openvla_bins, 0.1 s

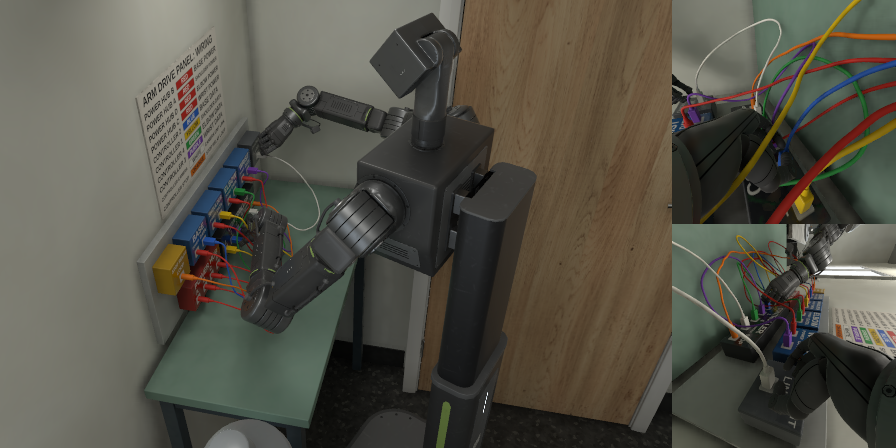R -216 -216 1802, -74 44 52, -21 58 -79, 9, tips 14 24 90, 14 55 91, 6 37 62, -8 34 55, -18 33 49. L -259 48 1687, -73 49 49, -24 49 -84, 1, tips 15 -31 90, 15 -52 91, 5 -37 62, -8 -33 55, -18 -33 50. Base. Camera 1975, 0 -80 -60

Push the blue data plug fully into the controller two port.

128 128 128 128 128 128 28 128 128 128 128 128 128 128 128 128 128 128 128 128 128 128 126 128 128 128 129 129 1 129 121 124 130 134 124 128 127 126 128 128 127 128 128 127 128 128 128
